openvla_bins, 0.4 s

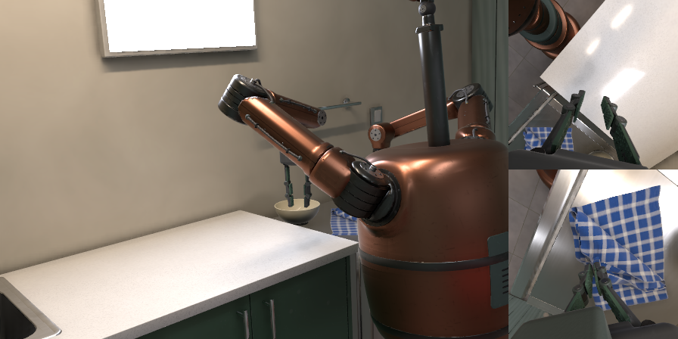R 489 126 2137, 7 98 18, -99 5 11, 6. L 142 97 1795, 6 98 19, -93 -1 37, 40. Camera 1494, -7 -98 -19

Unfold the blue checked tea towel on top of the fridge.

151 141 143 128 128 128 10 128 128 128 128 128 128 74
